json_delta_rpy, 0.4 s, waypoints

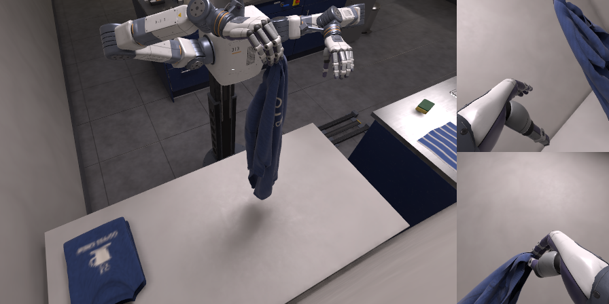R 557 -170 822, 69 32 -65, 59 27 76, 0, tips 17 48 121, 17 62 126, 4 55 124, -12 51 122, -28 53 109. L 500 150 622, 52 -24 -82, -74 35 -57, 96, tips 15 12 123, 21 -106 124, 4 -106 125, -13 -107 122, -28 -104 102. Base. Camera 997 -526 1183, -52 27 -81, 46 89 0

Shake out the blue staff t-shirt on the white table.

{"right": {"position": {"x": -0.3, "y": 0.0, "z": 0.4}, "rotation": {"roll": 0.1, "pitch": 0.0, "yaw": 0.0}, "thumb": {"thumb_x": 2.9, "thumb_y": 25.8, "thumb_z": -14.9}, "index": {"index_x": 3.5, "index_y": -25.1, "index_z": -10.1}, "middle": {"middle_x": -0.1, "middle_y": -7.3, "middle_z": -3.4}}, "left": {"position": {"x": -0.2, "y": 0.0, "z": 0.1}}, "base": {"forward": 0.0, "left": 0.1, "turn_left": 0.0}}
